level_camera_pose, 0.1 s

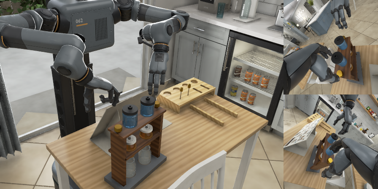R -128 547 849, 0 100 0, 85 0 53, 79, tips 17 -1 124, 28 94 125, 6 94 125, -13 40 67. L 67 549 1000, 0 100 0, 10 0 100, 73, tips 17 -2 123, 28 -91 124, 6 -91 124, -13 -40 66. Base. Camera 937, 2 51 86, 100 -3 0
R468637462500600500585500553079t500500500i500500500m500500500r500500500 L517637500500600500510500600073t500500500i500500500m500500500r500500500 B500500500

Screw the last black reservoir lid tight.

R471637463500600500578500563079r500500499 L521637507501600500507500600073m500499500
